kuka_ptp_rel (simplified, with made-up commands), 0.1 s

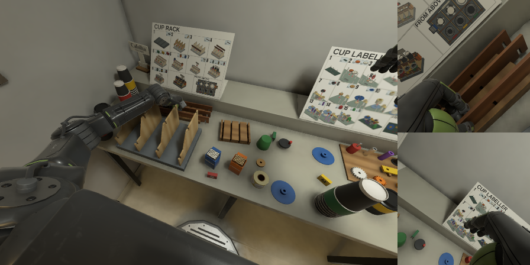R joints 92 47 -46 106 -109 111 -134, 476 -241 433, 0 0 -100, 100 0 0, 96, tips 15 -12 123, 21 106 124, 4 106 125, -13 107 122, -28 104 102. L joints 46 47 -51 80 43 -53 25, 598 331 39, 3 6 -100, -100 7 -2, 0, tips 16 -39 123, 23 -55 126, 5 -53 124, -13 -51 122, -28 -51 109. Torso joints 426. Base. Head 20 52. Camera 94 26 608, 58 21 -79, 34 -94 0

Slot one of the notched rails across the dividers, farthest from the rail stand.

L: PTP_REL {A1 0.49, A2 0.33, A3 0.24, A4 0.79, A5 0.34, A6 -0.99, A7 0.03}
L: GRIP(0.4)
